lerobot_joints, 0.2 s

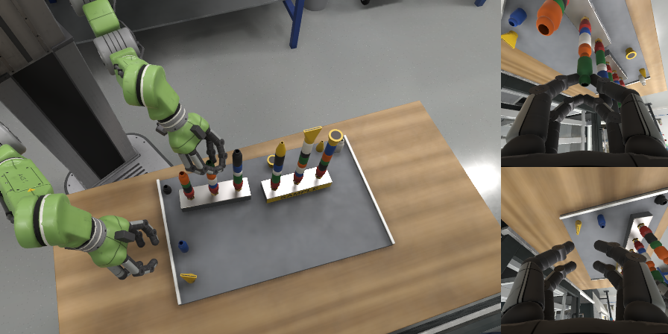R joints -4 10 61 46 152 125 7, 633 -87 220, 25 29 -92, -76 65 0, 29, tips 18 -22 146, 18 22 147, -18 22 146, -18 -22 146. L joints -13 -15 67 74 25 -121 -22, 578 156 229, 50 18 -85, -34 94 0, 10, tips 18 12 146, 18 -13 146, -18 -6 145, -18 4 145. Torso joints 763. Base. Camera 912 -56 992, -32 31 -89, 69 73 1
{"right_j1.pos": -4.4, "right_j2.pos": 10.3, "right_j3.pos": 61.3, "right_j4.pos": 45.9, "right_j5.pos": 152.1, "right_j6.pos": 125.1, "right_j7.pos": 6.6, "right_grip.pos": 23, "right_thumb_x.pos": 18.0, "right_thumb_y.pos": -22.2, "right_thumb_z.pos": 146.3, "right_index_x.pos": 18.4, "right_index_y.pos": 22.3, "right_index_z.pos": 146.5, "right_middle_x.pos": -18.4, "right_middle_y.pos": 21.6, "right_middle_z.pos": 146.2, "right_ring_x.pos": -18.4, "right_ring_y.pos": -21.6, "right_ring_z.pos": 146.2, "left_j1.pos": -13.1, "left_j2.pos": -14.6, "left_j3.pos": 67.2, "left_j4.pos": 73.6, "left_j5.pos": 24.8, "left_j6.pos": -121.5, "left_j7.pos": -21.8, "left_grip.pos": 8, "left_thumb_x.pos": 18.5, "left_thumb_y.pos": 12.5, "left_thumb_z.pos": 145.6, "left_index_x.pos": 18.4, "left_index_y.pos": -13.3, "left_index_z.pos": 145.5, "left_middle_x.pos": -18.4, "left_middle_y.pos": -6.0, "left_middle_z.pos": 145.2, "left_ring_x.pos": -18.4, "left_ring_y.pos": 3.8, "left_ring_z.pos": 145.4, "t1.pos": 763.3, "forward.pos": 0.0, "left.pos": 0.0, "turn_left.pos": 0.0}

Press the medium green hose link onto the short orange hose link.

{"right_j1.pos": -4.4, "right_j2.pos": 10.3, "right_j3.pos": 61.3, "right_j4.pos": 45.9, "right_j5.pos": 152.1, "right_j6.pos": 125.1, "right_j7.pos": 6.6, "right_grip.pos": 23, "right_thumb_x.pos": 18.0, "right_thumb_y.pos": -22.6, "right_thumb_z.pos": 146.1, "right_index_x.pos": 18.4, "right_index_y.pos": 22.2, "right_index_z.pos": 146.6, "right_middle_x.pos": -18.4, "right_middle_y.pos": 21.0, "right_middle_z.pos": 146.0, "right_ring_x.pos": -18.4, "right_ring_y.pos": -21.7, "right_ring_z.pos": 146.1, "left_j1.pos": -13.1, "left_j2.pos": -14.9, "left_j3.pos": 66.3, "left_j4.pos": 73.8, "left_j5.pos": 24.1, "left_j6.pos": -120.1, "left_j7.pos": -22.4, "left_grip.pos": 0, "left_thumb_x.pos": 18.5, "left_thumb_y.pos": -3.1, "left_thumb_z.pos": 138.3, "left_index_x.pos": 18.4, "left_index_y.pos": 13.4, "left_index_z.pos": 131.5, "left_middle_x.pos": -18.4, "left_middle_y.pos": 18.1, "left_middle_z.pos": 131.1, "left_ring_x.pos": -18.4, "left_ring_y.pos": -20.7, "left_ring_z.pos": 130.9, "t1.pos": 763.3, "forward.pos": 0.1, "left.pos": 0.0, "turn_left.pos": 0.0}
